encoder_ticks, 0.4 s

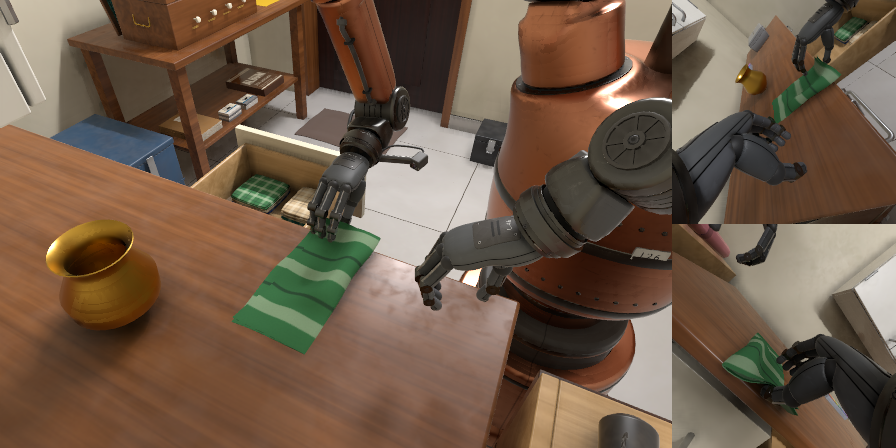R joints 39 55 -24 133 -48 -89 -12, 356 -354 892, 54 0 -84, 84 0 54, 35, tips 13 15 105, 18 63 106, 3 63 105, -10 63 103. L joints -29 59 -3 99 66 13 -110, 437 -163 953, -1 0 -100, -29 96 0, 36, tips 12 -15 104, 17 -64 105, 3 -64 105, -11 -64 102. Torso joints 207. Camera 763 -144 1319, -66 -34 -67, -45 89 -1
2487,2675,1775,3566,1497,1030,1912,35,13,15,105,18,63,106,3,63,105,-10,63,103,1715,2724,2012,3177,2801,2194,793,36,12,-15,104,17,-64,105,3,-64,105,-11,-64,102,207

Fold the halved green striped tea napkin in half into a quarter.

2487,2675,1775,3566,1497,1030,1912,20,13,23,104,18,53,105,3,55,105,-10,53,103,1715,2724,2012,3177,2801,2194,793,37,12,-15,104,17,-64,105,3,-63,105,-11,-63,102,207
